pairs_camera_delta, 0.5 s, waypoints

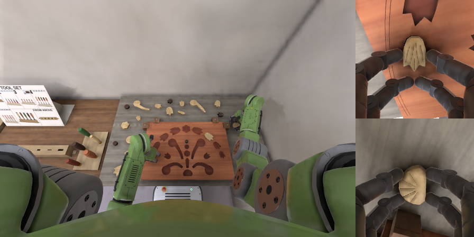R 401 44 920, 1 49 87, 40 80 -45, 26, tips 19 -21 146, 18 21 146, -18 20 146, -18 -21 146. L -157 225 781, 0 48 88, 97 23 -13, 27, tips 18 21 147, 18 -22 146, -18 -8 142, -18 8 142. Base. Head 0 60. Camera 841, 0 -49 -87

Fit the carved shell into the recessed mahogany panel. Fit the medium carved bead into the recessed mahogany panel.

R: position x=-19 y=-12 z=-48 rotation rx=-0.4 ry=+0.8 rz=+1.3 grip=-20 thumb thumb_x=+0 thumb_y=+16 thumb_z=-6 index index_x=+0 index_y=-23 index_z=-9 middle middle_x=+0 middle_y=-24 middle_z=-10 ring ring_x=+0 ring_y=+25 ring_z=-10 | L: position x=-36 y=-35 z=+2 rotation rx=-0.1 ry=-3.6 rz=-6.4 grip=+12 thumb thumb_x=+0 thumb_y=+6 thumb_z=+0 index index_x=+0 index_y=-6 index_z=+0 middle middle_x=+0 middle_y=-19 middle_z=+5 ring ring_x=+0 ring_y=+19 ring_z=+4 | base forward=+0 left=+0 turn_left=+0.0
